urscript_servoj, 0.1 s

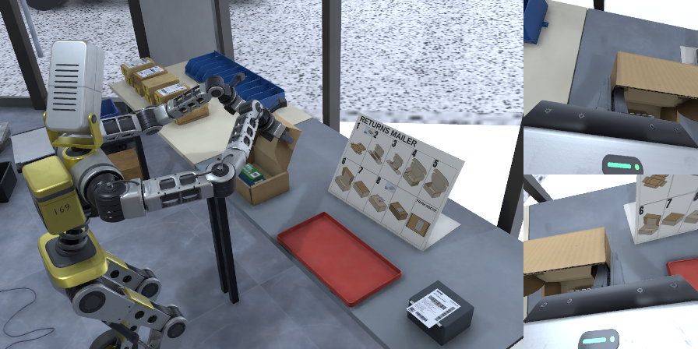R joints 88 21 -72 65 52 -75 40, 690 -141 1011, 66 -3 -75, 3 -100 6, 2. L joints 76 8 -44 62 28 -85 29, 691 101 1011, 66 1 -75, -5 -100 -5, 2. Torso joints 347. Base. Camera -191 -1436 1948, 42 71 -57, 83 -55 -7
servoj([1.5360, 0.3617, -1.2543, 1.1350, 0.9027, -1.3137, 0.6979]) # right
rq_move(250) # right
servoj([1.3256, 0.1336, -0.7761, 1.0754, 0.4938, -1.4822, 0.5139]) # left
rq_move(250) # left
set_torso([0.347])
set_base([0.000, 0.000, 0.0000])

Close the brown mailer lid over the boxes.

servoj([1.5260, 0.3628, -1.2314, 1.1330, 0.9141, -1.3076, 0.7345]) # right
rq_move(255) # right
servoj([1.3170, 0.1268, -0.7567, 1.0744, 0.4864, -1.4806, 0.5699]) # left
rq_move(255) # left
